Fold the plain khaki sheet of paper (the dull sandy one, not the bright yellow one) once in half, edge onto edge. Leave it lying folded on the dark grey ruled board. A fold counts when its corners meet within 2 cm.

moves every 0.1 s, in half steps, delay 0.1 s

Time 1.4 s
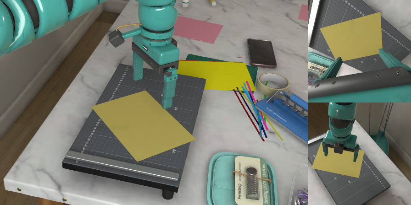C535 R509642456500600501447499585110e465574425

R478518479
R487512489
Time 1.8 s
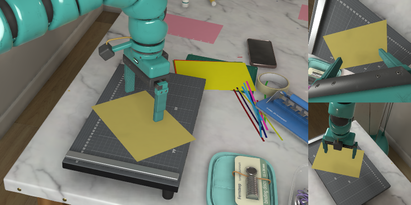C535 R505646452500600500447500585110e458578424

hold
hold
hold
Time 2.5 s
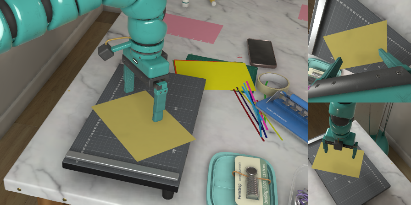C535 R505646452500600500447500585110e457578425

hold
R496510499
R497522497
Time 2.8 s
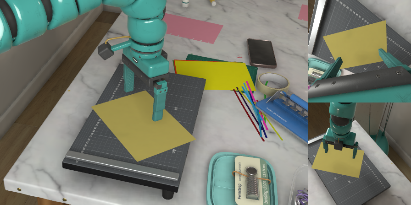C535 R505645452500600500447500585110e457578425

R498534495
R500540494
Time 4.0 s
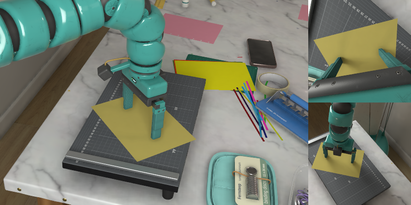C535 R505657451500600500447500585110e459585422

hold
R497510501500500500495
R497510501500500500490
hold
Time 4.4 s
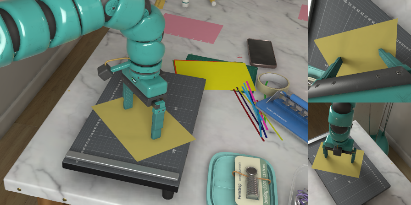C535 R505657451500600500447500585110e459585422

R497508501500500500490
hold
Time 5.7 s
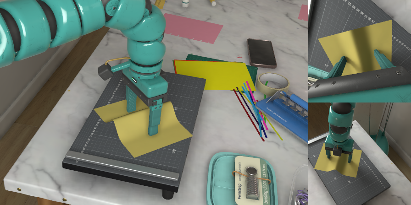C535 R505657451500600500447500585084e459585422

R496490500500498500490
R497482501500500500490
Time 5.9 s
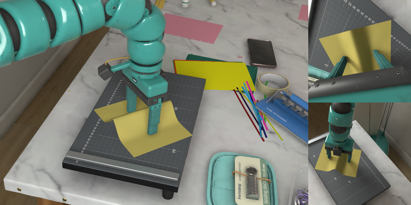C535 R505656451500600500447500585074e459585422

R498476499500500500490
R498472499500500500490
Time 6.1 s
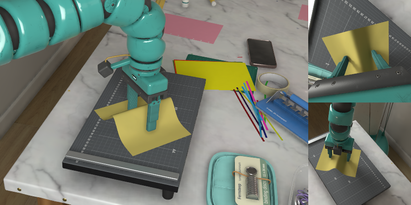C535 R505654451500600500447500585064e458584422

R498468499500500500490
R497466501498500499490
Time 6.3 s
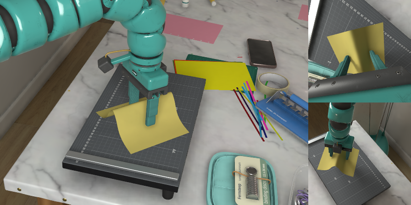C535 R505651451500600500447499585054e458582423

R497468501498500499490
R497470501500500500490
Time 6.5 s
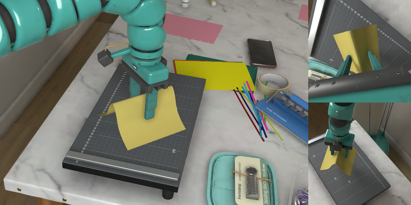C535 R505648451500600500447500585044e457581424

R498472499500500500490
R498478499500500500490
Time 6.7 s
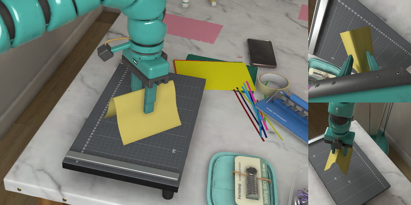C535 R505645451500600500447500585034e457579424

R497486501498500499490
R497492501498500499490
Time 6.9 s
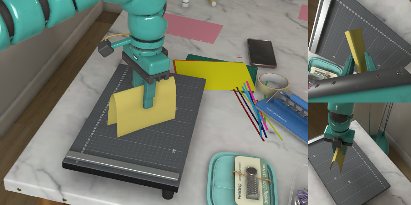C535 R505643451500600500447500585024e456578425

R497496501500500500490
R497500501500500500490
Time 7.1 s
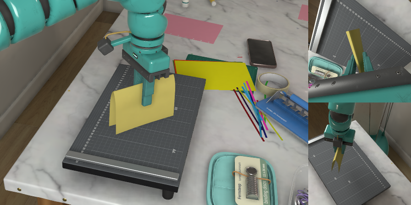C535 R505642451500600500447500585014e456577425

R497500501500500500493
R498498499500500500495
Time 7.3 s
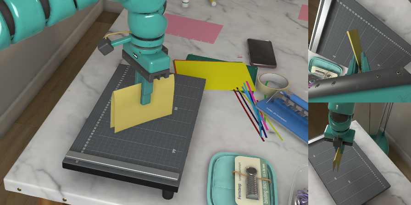C535 R505642451500600500447500585005e456577425

R498498499
hold
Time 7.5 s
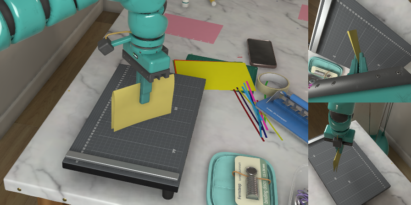C535 R505642451500600500447500585002e456577425

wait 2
R489502506
R480506514
R470514523
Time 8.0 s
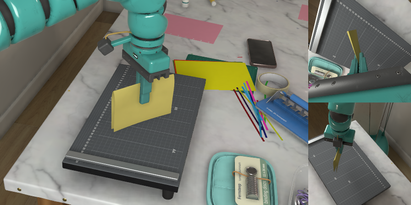C535 R505642451500600500447500585002e456578425

R468522528
R467534530
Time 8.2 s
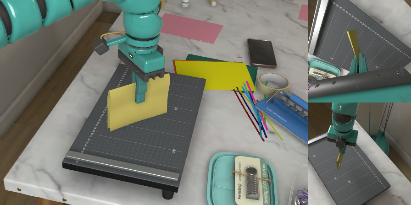C535 R502644453500600500447500585002e454578426

R469538531
R471538532
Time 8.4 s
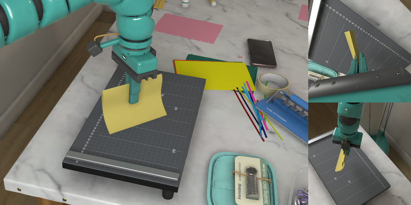C535 R499647457500600500447500585002e453580427

R476534529
R478520528
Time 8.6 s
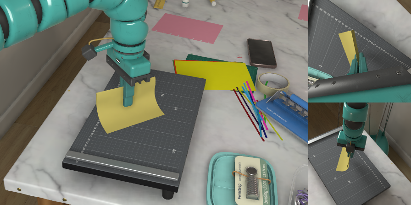C535 R495652460500600499447500585002e452581427

R480504524
R487486516506500502500
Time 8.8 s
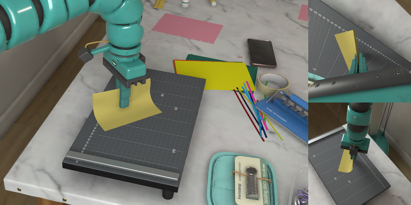C535 R493654463500600499447501585002e452582428

R495472507512500507500
R498460499519500512500
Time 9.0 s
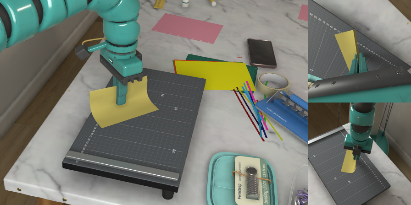C535 R492653465499600501447499585002e451582428

R498452499526500516500
R500458500530500518500
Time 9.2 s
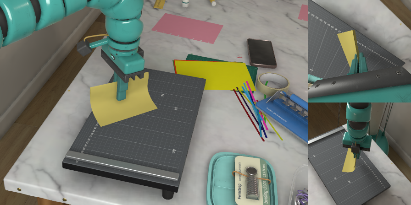C535 R492649465495600507447491584002e451580427

R500474500531500520500
R498482499531500520500
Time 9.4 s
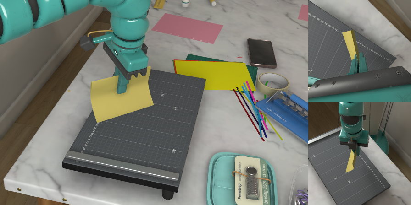C535 R492645465489598518448479583002e452578425

R498484499531500520500
R498488499531500520500e535534460
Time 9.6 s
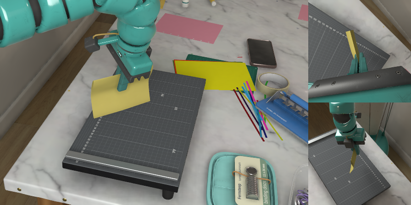C535 R492643465482594529450466580002e455579422

R501494498533500521500
R503498497533500519500
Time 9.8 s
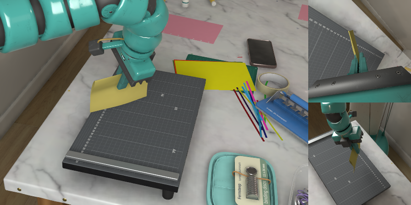C535 R492642465475589539453454575002e458581418

R500502496531500519500
R504506491526500516500
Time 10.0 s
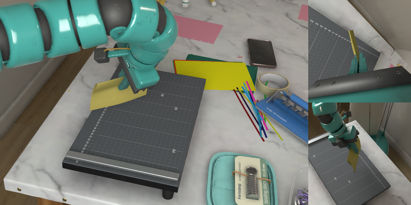C535 R493642464469581549457442569002e461585413

R509508482519500512535
R513510473
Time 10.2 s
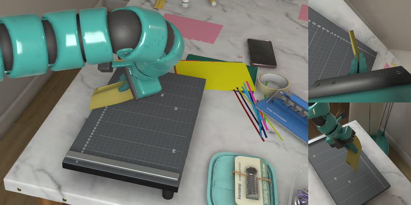C535 R493642463465574557461433563002e465587408

R516512470504500501540
R514510475500500500540
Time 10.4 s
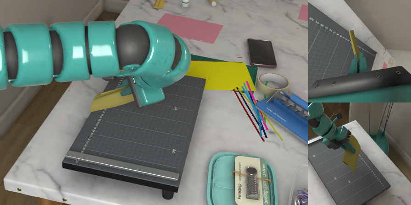C535 R495644461463571560462430560012e467589405

R512504481500500500540
R507500488500500500539
